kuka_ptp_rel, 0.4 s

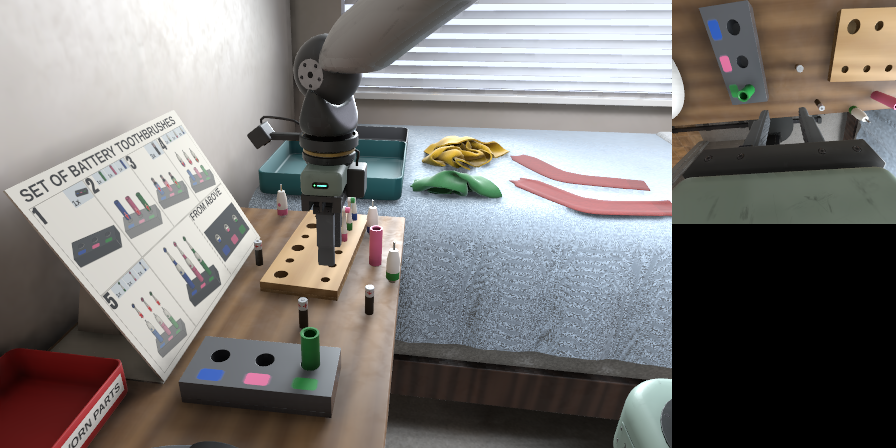R joints 18 20 -3 106 1 55 -21, 490 -166 163, 0 0 -100, 0 -100 0, 42. Torso joints 469. Base. Camera 386 398 467, 15 -89 -43, -99 -17 -1

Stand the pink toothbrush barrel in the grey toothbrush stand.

PTP_REL {A1 9.09, A2 4.70, A3 -2.17, A4 -4.83, A5 1.42, A6 0.21, A7 -11.78}
